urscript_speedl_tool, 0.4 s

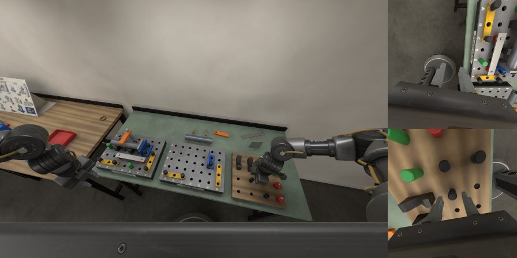R 332 729 236, 0 100 0, -19 0 -98, 44. L -449 585 184, 0 100 0, 42 0 91, 32. Base. Head 0 51. Camera 811, 0 78 63, 100 0 0

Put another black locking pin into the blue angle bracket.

speedl(in_tool([-0.001, 0.000, 0.057, 0.00, 0.00, 0.00]), a=5) # right
rq_move(153) # right
speedl(in_tool([0.000, 0.000, 0.000, 0.00, 0.00, 0.00]), a=5) # left
rq_move(181) # left
set_base([0.000, 0.000, 0.000])
set_head([0.00, 0.00])
